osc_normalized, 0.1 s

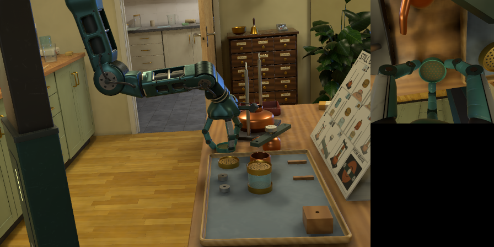R 409 -172 15, 0 0 -100, -98 -21 0, 58, tips 0 -37 151, 33 19 152, -32 19 152. Base. Camera -284 -1184 484, 46 83 -30, 86 -50 -9

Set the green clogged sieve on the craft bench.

[-0.001, 0.001, 0.033, 0.000, 0.000, 0.000, 0.02, 0.000, -0.028, -0.003, 0.023, 0.009, 0.000, -0.024, 0.009, 0.000, 0.000, 0.000, 0.000]
